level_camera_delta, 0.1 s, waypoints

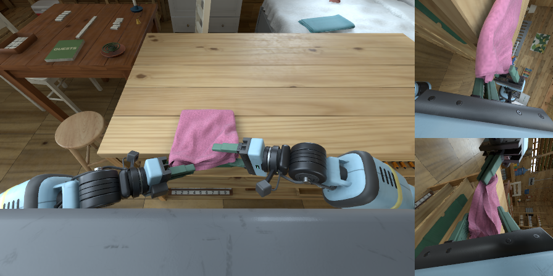R 40 406 198, -85 42 31, -40 -91 14, 60. L -50 422 158, 83 43 37, 39 -90 17, 4. Base. Head 0 58. Camera 1265, 0 85 53, 100 0 0

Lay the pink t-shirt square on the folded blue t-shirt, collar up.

R500500499500500500503 L500500500500500500496 B500500500 E500498
